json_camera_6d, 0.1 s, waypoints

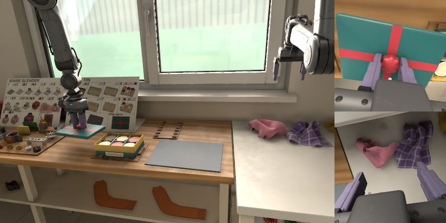R 514 -147 978, 10 87 48, 97 2 -23, 94. L -396 66 1042, 5 95 31, 92 7 -37, 32. Base. Camera 488, -6 -94 -33
{"right": {"position": [0.514, -0.147, 0.978], "rotation": [0.211, -0.493, 0.844, 0.972, 0.018, -0.233], "gripper": 0.094}, "left": {"position": [-0.396, 0.066, 1.042], "rotation": [0.377, -0.311, 0.872, 0.925, 0.072, -0.374], "gripper": 0.032}, "base": [0.000, 0.000, 0.000]}

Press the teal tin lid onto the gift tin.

{"right": {"position": [0.514, -0.148, 0.978], "rotation": [0.211, -0.494, 0.843, 0.972, 0.016, -0.234], "gripper": 0.094}, "left": {"position": [-0.321, 0.041, 1.016], "rotation": [0.317, -0.301, 0.899, 0.945, 0.023, -0.326], "gripper": 0.001}, "base": [0.000, 0.000, 0.000]}
